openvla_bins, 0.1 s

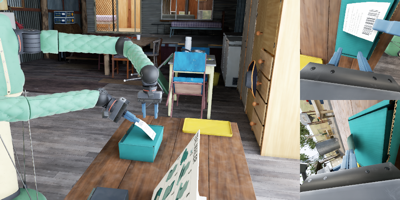R -62 98 1318, 84 54 -1, -50 79 35, 0. L 1 76 1390, 1 95 30, -98 -4 19, 48. Base. Camera 646, 1 -95 -30

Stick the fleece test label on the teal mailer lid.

128 128 128 128 128 128 0 128 128 128 128 128 128 110 128 128 128
